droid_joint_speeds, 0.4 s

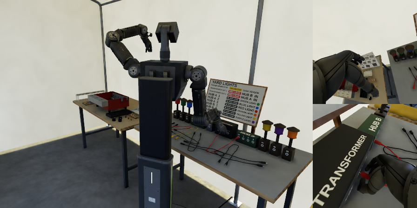R joints 5 4 8 82 -22 -76 125, 465 -355 858, 50 7 -86, -45 -83 -33, 13, tips 14 22 90, 14 58 92, 5 37 62, -9 34 53, -18 33 48. L joints -8 131 35 97 117 -70 29, 480 306 1501, 0 0 -100, -100 0 0, 81, tips 13 10 103, 18 -89 104, 3 -90 105, -11 -90 102, -24 -88 86. Torso joints 925. Base. Camera -1211 -461 1570, 89 37 -28, 38 -92 0

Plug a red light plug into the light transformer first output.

[-0.13, -0.05, -0.01, 0.14, -0.04, -0.01, 0.02, 0.84, 0.000, 0.000, 0.000, 0.000, 0.000, 0.000, 0.000, 0.000, 0.000, 0.000, 0.000, 0.005, -0.001, -0.001, 0.004, -0.01, 0.00, 0.00, 0.00, 0.00, 0.00, 0.00, 0.00, 0.000, 0.000, 0.000, 0.000, 0.000, 0.000, 0.000, 0.000, 0.000, 0.000, 0.000, 0.000, 0.000, 0.000, 0.000, 0.000, 0.000, 0.000, 0.000]
